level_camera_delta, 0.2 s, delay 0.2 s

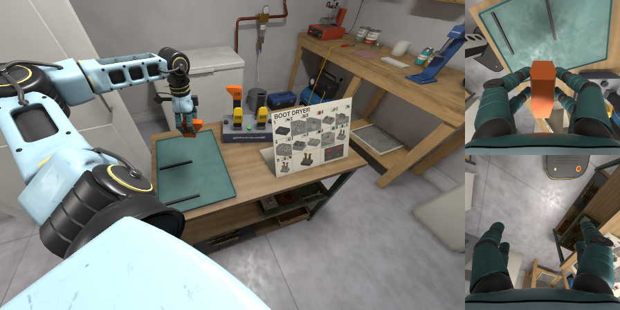R 414 290 -9, 0 100 0, -74 0 67, 112, tips 19 -66 131, 19 66 131, -19 66 131, -19 -66 131. L -162 398 498, 0 100 -1, 0 1 100, 30, tips 19 24 131, 19 -22 131, -19 -23 130, -19 23 131. Base. Head 42 48. Camera 673, 0 75 67, 100 0 0

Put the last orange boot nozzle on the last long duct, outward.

R500500500 L498498500500496500485t500491498i500514496m500514495r500484495 B500500500
